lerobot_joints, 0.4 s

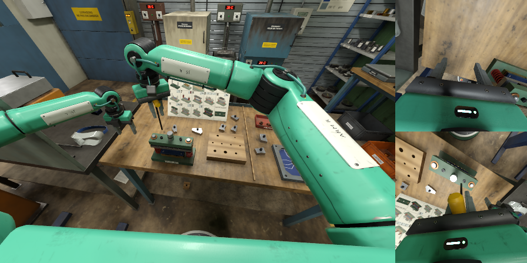R joints 98 -8 -82 73 -85 99 48, 540 183 287, 0 0 -100, -55 84 0, 19. L joints 88 62 -95 97 -92 83 -140, 591 396 116, 0 0 -100, 8 -100 0, 68. Torso joints 678. Base. Head 3 46. Camera 135 7 610, 70 3 -72, 5 -100 0
{"right_j1.pos": 97.9, "right_j2.pos": -7.7, "right_j3.pos": -81.5, "right_j4.pos": 72.5, "right_j5.pos": -84.9, "right_j6.pos": 99.0, "right_j7.pos": 48.1, "right_grip.pos": 17, "left_j1.pos": 87.9, "left_j2.pos": 61.7, "left_j3.pos": -94.7, "left_j4.pos": 97.3, "left_j5.pos": -92.1, "left_j6.pos": 83.3, "left_j7.pos": -139.6, "left_grip.pos": 62, "t1.pos": 678.0, "forward.pos": 0.0, "left.pos": 0.0, "turn_left.pos": 0.0, "pan.pos": 2.9, "tilt.pos": 45.7}

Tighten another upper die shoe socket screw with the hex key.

{"right_j1.pos": 97.6, "right_j2.pos": -4.5, "right_j3.pos": -79.9, "right_j4.pos": 76.2, "right_j5.pos": -84.9, "right_j6.pos": 100.6, "right_j7.pos": 0.0, "right_grip.pos": 10, "left_j1.pos": 87.9, "left_j2.pos": 61.7, "left_j3.pos": -94.7, "left_j4.pos": 97.3, "left_j5.pos": -92.1, "left_j6.pos": 83.3, "left_j7.pos": -139.6, "left_grip.pos": 62, "t1.pos": 677.7, "forward.pos": 0.0, "left.pos": 0.0, "turn_left.pos": 0.0, "pan.pos": 3.0, "tilt.pos": 45.7}
